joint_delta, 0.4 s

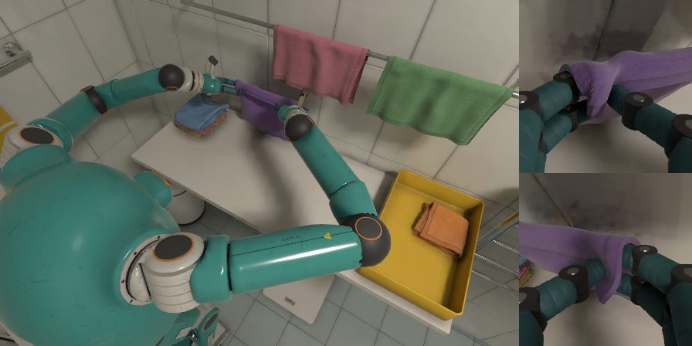R joints 83 68 -64 108 -125 34 -31, 620 -105 1060, 70 53 -47, 45 -85 -27, 0, tips 0 -8 143, 12 8 144, -12 7 144. L joints 66 51 -38 113 -140 61 -34, 608 82 1059, 77 -42 -48, -34 -91 25, 0, tips 0 8 143, 12 -8 144, -12 -9 144. Torso joints 465. Base. Camera -9 -459 1667, 48 37 -79, 58 -81 -2

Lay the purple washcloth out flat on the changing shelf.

R481518493545493519532500t500509496i500493497m500493497 L470506498544498528530500t500491496i500506497m500507497 B500500500
